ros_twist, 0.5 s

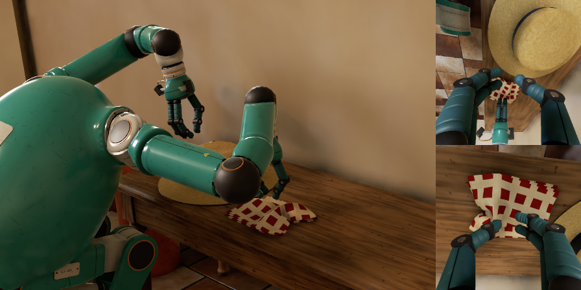R 406 -400 531, 6 1 -100, -14 99 1, 21, tips 0 -19 145, 12 19 146, -12 18 146. L 383 -153 649, 8 -18 -98, 99 12 6, 19, tips 0 19 145, 12 -17 147, -12 -18 147. Camera -741 -1545 1243, 62 71 -34, 73 -68 -8

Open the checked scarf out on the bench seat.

right_twist: {linear: {x: -0.024, y: 0.095, z: -0.012}, angular: {x: -0.01, y: 0.09, z: 0.68}}
right_gripper: {position: 0.019}
right_thumb: {thumb_x: 0.000, thumb_y: 0.000, thumb_z: 0.002}
right_index: {index_x: 0.000, index_y: -0.002, index_z: 0.001}
right_middle: {middle_x: 0.000, middle_y: 0.000, middle_z: 0.000}
left_twist: {linear: {x: -0.010, y: -0.049, z: -0.029}, angular: {x: -0.12, y: 0.11, z: 0.58}}
left_gripper: {position: 0.020}
left_thumb: {thumb_x: 0.000, thumb_y: 0.000, thumb_z: 0.000}
left_index: {index_x: 0.000, index_y: 0.000, index_z: 0.000}
left_middle: {middle_x: 0.000, middle_y: 0.000, middle_z: 0.000}
